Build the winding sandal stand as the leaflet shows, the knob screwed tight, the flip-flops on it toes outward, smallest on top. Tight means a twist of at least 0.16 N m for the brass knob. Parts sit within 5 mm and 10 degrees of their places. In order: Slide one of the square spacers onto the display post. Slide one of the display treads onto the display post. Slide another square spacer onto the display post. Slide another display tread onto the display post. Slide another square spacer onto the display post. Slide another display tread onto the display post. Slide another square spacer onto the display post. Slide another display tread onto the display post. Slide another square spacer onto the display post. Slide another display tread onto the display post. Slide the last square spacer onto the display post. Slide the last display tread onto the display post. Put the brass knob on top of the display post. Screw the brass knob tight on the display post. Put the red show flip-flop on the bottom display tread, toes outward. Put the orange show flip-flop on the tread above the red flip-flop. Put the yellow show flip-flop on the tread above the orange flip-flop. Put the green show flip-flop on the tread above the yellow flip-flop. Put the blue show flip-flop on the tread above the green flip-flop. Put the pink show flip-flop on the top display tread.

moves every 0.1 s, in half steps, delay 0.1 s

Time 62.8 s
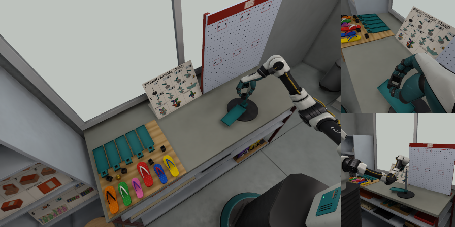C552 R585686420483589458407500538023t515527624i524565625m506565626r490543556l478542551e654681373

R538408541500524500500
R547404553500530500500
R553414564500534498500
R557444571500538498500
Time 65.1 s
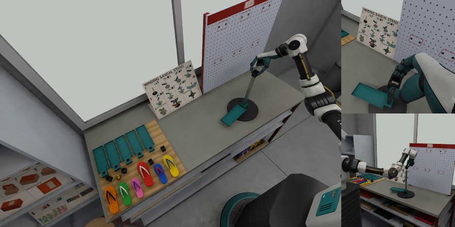C552 R604668445468589469433502574023t515527624i524565625m506565626r490543556l478542551e655667377

R501512496500502500500
R499514496
R499518496
R499526496
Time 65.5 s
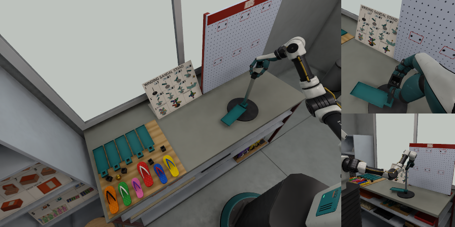C552 R604672445468589469433502575023t515527624i524565625m506565626r490543556l478542551e657669377

R501548496
R503570497
R502590500
R498598500
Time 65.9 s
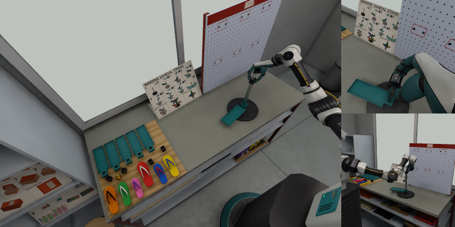C552 R604684445468589469433502574023t515527624i524565625m506565626r490543556l478542551e662673374

R500602498
R502602498
R502602498
R502600498
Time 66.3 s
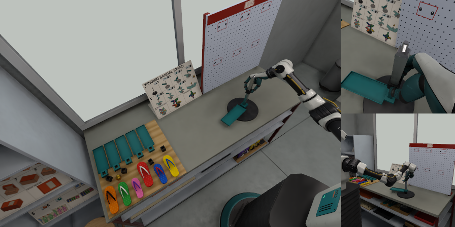C552 R604710445468589468433502574023t515527624i524565625m506564625r490543556l478542551e665682369

R501596496
R501588496
R501570496
R501548496
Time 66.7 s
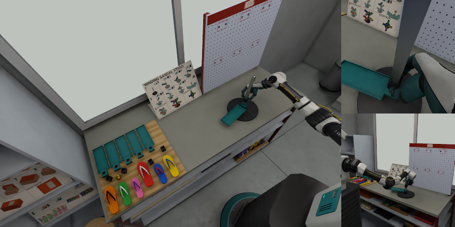C552 R604727445468589468433502574023t515527624i524565625m506564625r490543556l478542551e663687367

R501532494
R501522494
R501512496
hold
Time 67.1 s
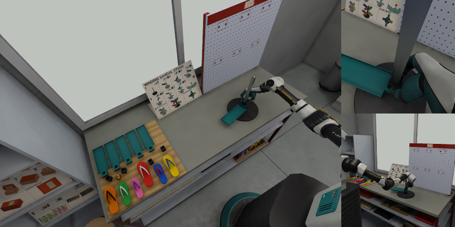C552 R604734445467589469433502575023t515527624i524565625m506564625r490543556l478542551e661690366

hold
Rt500513497i499494498m500493497
Rt500504499i500498499m500498499
Rt500499500i500501500m500501500
Rt500497500i500503500m500503500
Rt500495500i500505500m500505500
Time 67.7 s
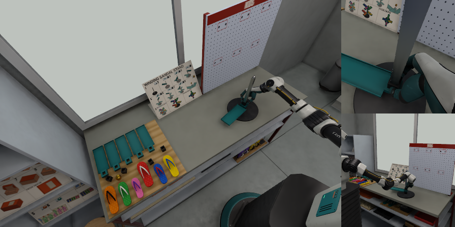C552 R604734445467589469433501575025t516526624i524566625m507565625r490543556l478542551e660690366

Rt499485500i500516500m500517500r500498504l500498503
Rt500488500i500513501m499519500r500499504l500499503
Rm499512500r500498507l501498506
R499494496t500498500m500501500l501499504
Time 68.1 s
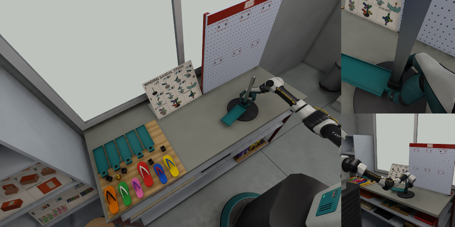C552 R604735445468589469433502575051t515514624i524579625m506581625r490541559l478541553e660690366

Rr500500504l500500503
R502492498r500500502l500500502
R509474504503500497500m500499500r500500502
R520454514505500495500
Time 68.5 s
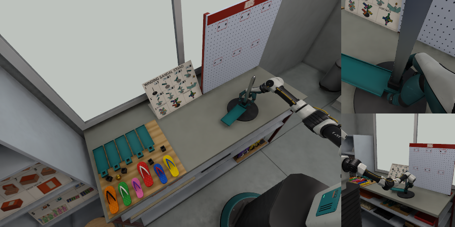C552 R604734445468589469433502574055t515512624i524581626m506582625r490541564l478540558e661690366

R530438534510502490500r500500501l500500501
R534428550513504485500
R506410552513506485500
R471392545510510488500l501499501
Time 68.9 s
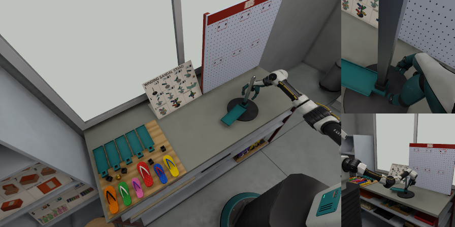C552 R610722454475594476435502576055t515512624i524581626m506582625r490540566l478540559e656683371

R450378540510514490500
R447376537510514490500
R443380529510514490500
R435384523510512492500
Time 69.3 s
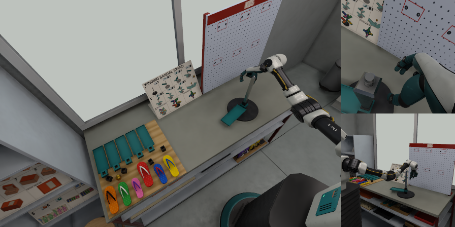C552 R602701463480596483442502581055t515512624i524581626m506582625r490540566l479539560e642674376

R421400503513510495500
R410418481516508498500
R414458456517504502500
R425490439514500507500
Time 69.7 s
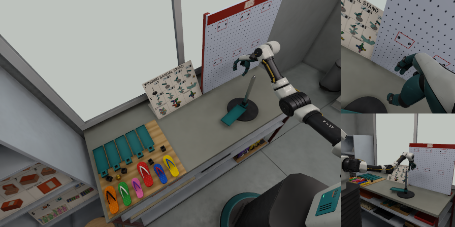C552 R586680465482598494448496585055t515512624i524581626m506582625r490540566l479539560e625664376

R437516422510496510500
R449524409509492512500
R463534400507490515500
R477544390503488516500
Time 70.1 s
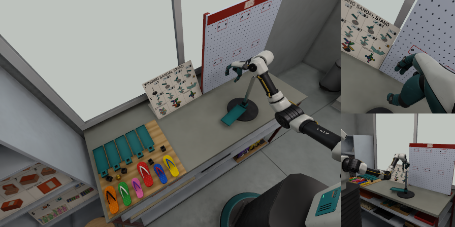C552 R572681451476597503447485584055t515512624i524581626m506582625r490540566l479539560e626683370

R497556388499488513500
R520568395492486510500
R538578403487484505500
R551580415482484502500
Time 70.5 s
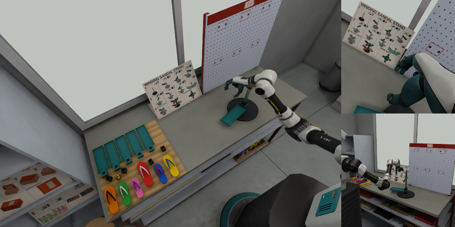C552 R570693428467595501442479579055t515512624i524581626m506582625r490540566l479539560e645700361

R557582424480486500500
R565588426479486499500
R566588428481486496500
R563582433480486494500
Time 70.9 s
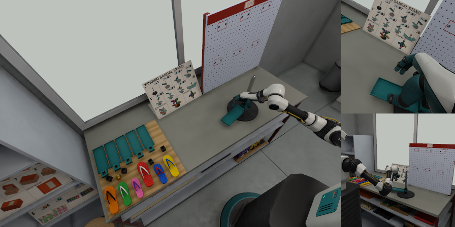C552 R584714409469594484434490574055t515512624i524581626m506582625r490540566l479539560e685690356

R551570445481490496500
R540552460485492497500
R525534476491494496500
R510512490
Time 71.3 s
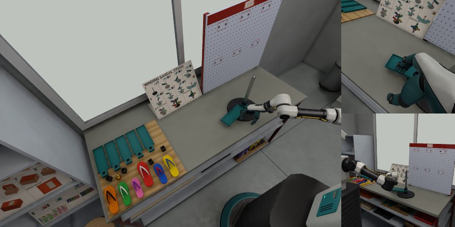C552 R594727399472592472429499570055t515512624i524581626m506582625r490540566l479539560e696674357

R503502495
R500498498500500500500
hold
hold
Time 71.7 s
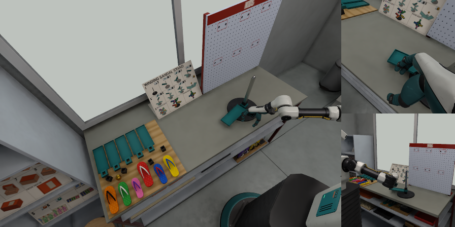C552 R595729398473592471428501569055t515512624i524581626m506582625r490540566l479539560e696671357

B501500501
B504502504
B508504509
B513506514
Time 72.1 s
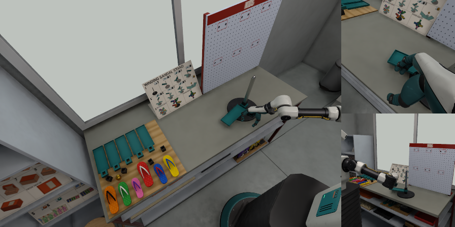C552 R594729398473592470428501569055t515512624i524581626m506582625r490540566l479539560e695671358

B518509520
B522511524
B526513529
B530515533
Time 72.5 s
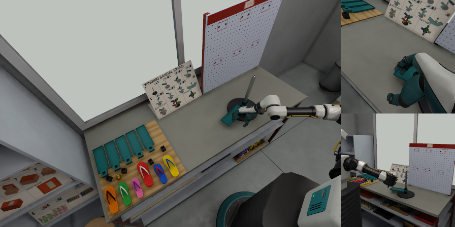C552 R578728398475592469424501565055t515512624i524581626m506582625r490540566l479539560e681672364

R498498498 B534517538
B537519542
B540521545
B543522547
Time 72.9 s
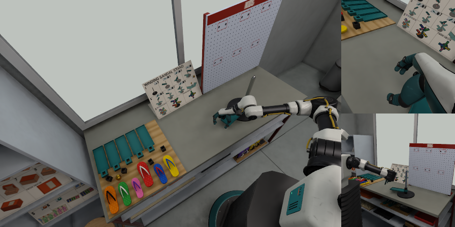C552 R542729396479592466416501554055t515512624i524581626m506582625r490540566l479539560e645671377

B546523551
B547525554
B550526557
B551527558
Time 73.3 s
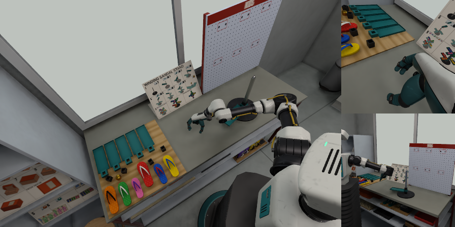C552 R505729388484592463409501542055t515512624i524581626m506582625r490540566l479539560e614671383

B552527558
B553528560
B553528560
B553528560
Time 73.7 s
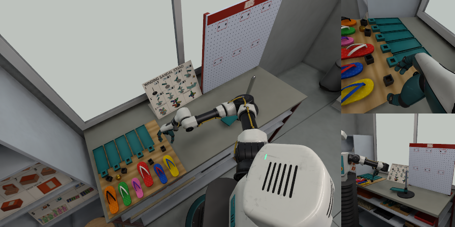C552 R453729368492592461403502523055t515512624i524581626m506582625r490540566l479539560e554671384

B552528559
B551527557
B550526556
B548525554
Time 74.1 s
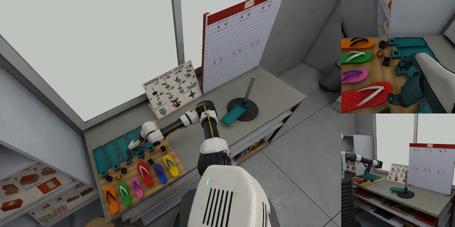C552 R415729345499592460400502508055t515512624i524581626m506582625r490540566l479539560e519671378

B545524551
B544523549
B541521546
B538519542
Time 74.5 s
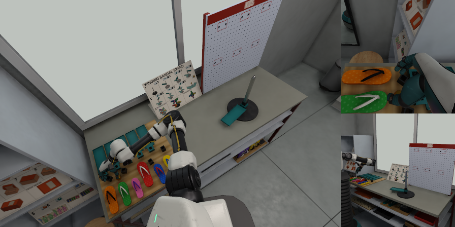C552 R378729312505592461401502490055t515512624i524581626m506582625r490540566l479539560e471670362

B534517538
B531516535
B526513530
B522511525
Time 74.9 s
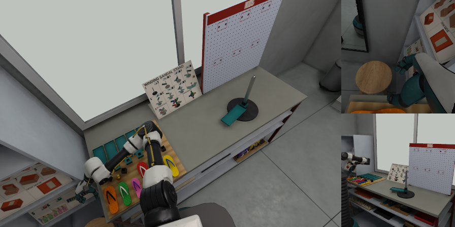C552 R358729288510592462402502478055t515512624i524581626m506582625r490540566l479539560e446670349

B518509520
B514507515
B509504510
B505502505
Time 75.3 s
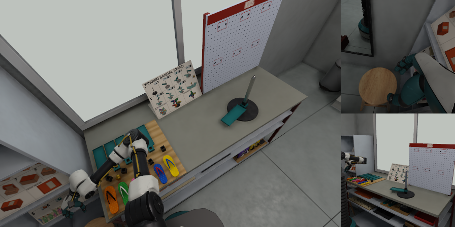C552 R349729275512592462404502473055t515512624i524581626m506582625r490540566l479539560e435670342

hold
hold
hold
hold
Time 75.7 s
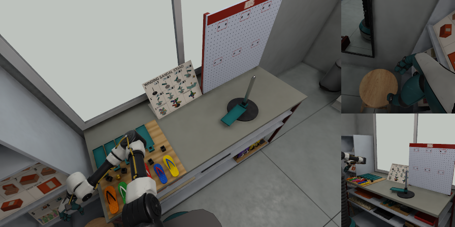C552 R348729274512592462404501472055t515512624i524581626m506582625r490540566l479539560e434670342

hold
R506502509503496493500
R515506523507492484500
R522514542515486474500
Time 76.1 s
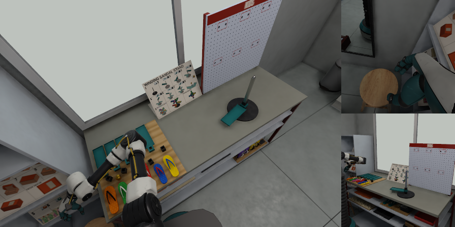C552 R349729276516592464405505471055t515512624i524581626m506582625r490540566l479539560e432665342

R529520557519482465500
R536522568518478461500
R538524580520478463500
R533528593515482468500
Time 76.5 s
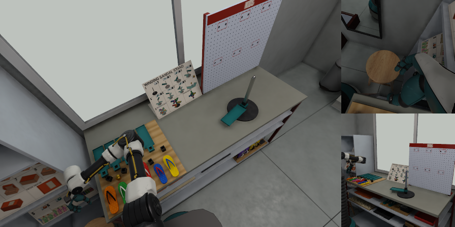C552 R355733287539589476412528462055t515512624i524581626m506582625r490540566l479539560e431670341

R526528607509488475500
R515522611498500490500
R508512609486510503500
R502498592482514510500
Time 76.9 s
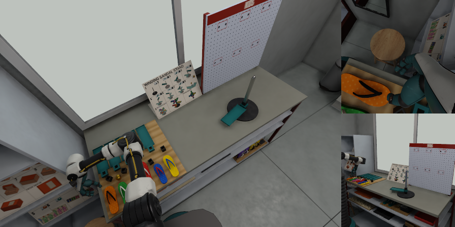C552 R361739309555582484421545457055t515512624i524581626m506582625r490540566l479539560e430668341

R499488576480514513500
R500480566479510515500
R502476565476506522500
R499474560476500530500
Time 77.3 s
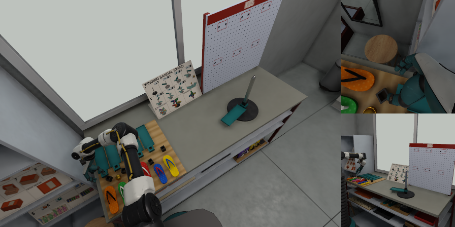C552 R360739327546583467414531459055t515512624i524581626m506582625r490540566l479539560e427652343

R499476551478494531500
R501482533483492526500
R504488518488492521500
R505492503494496512500
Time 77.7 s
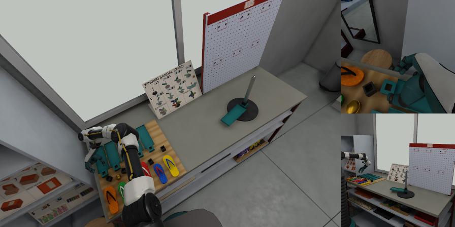C552 R358735338529585455411506454055t515512624i524581626m506582625r490540566l479539560e429656343

R505494497
R505494495500500500500
hold
R505498497
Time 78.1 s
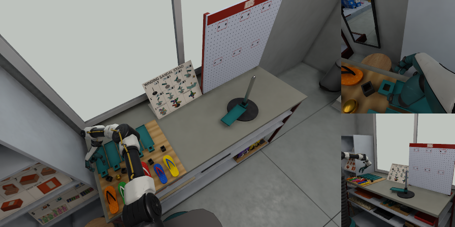C552 R358734339525585454412500453055t515512624i524581626m506582625r490540566l479539560e429657343

R508516490
R513534483500498500500
R514546480
R514548480500498500500
